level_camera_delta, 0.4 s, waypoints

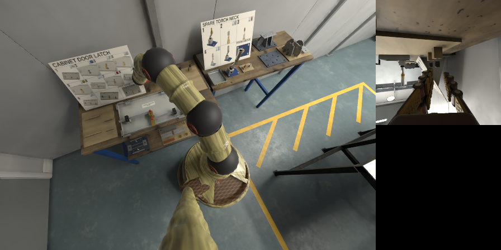R -90 666 735, 74 26 62, -64 1 76, 24. Base. Camera 755, 0 92 39, 100 0 0

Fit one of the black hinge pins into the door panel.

R527522520501498500499 B500500500
